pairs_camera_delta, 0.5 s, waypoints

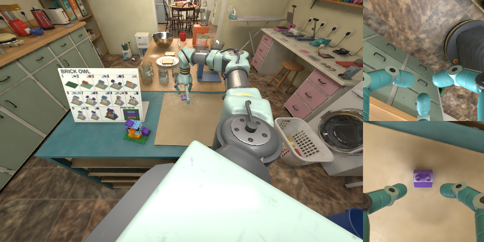R 19 -186 817, 0 64 77, 95 24 -20, 102, tips 0 -34 147, 29 17 147, -95 55 129. L -523 389 119, 0 64 77, 41 -70 59, 27, tips 0 22 133, 18 -11 133, -18 -10 133. Base. Head -54 50. Camera 1435, 0 -64 -77

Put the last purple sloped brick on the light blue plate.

R: position x=-2 y=+25 z=+29 rotation rx=+0.0 ry=+0.1 rz=+0.0 grip=-1 thumb thumb_x=+0 thumb_y=-1 thumb_z=+0 index index_x=+0 index_y=+0 index_z=+1 middle middle_x=-2 middle_y=+1 middle_z=-2 | L: position x=+0 y=+0 z=+0 grip=-1 thumb thumb_x=+0 thumb_y=+0 thumb_z=+0 index index_x=+0 index_y=+1 index_z=+0 middle middle_x=+0 middle_y=+0 middle_z=+0 | base forward=+0 left=+0 turn_left=+0.0
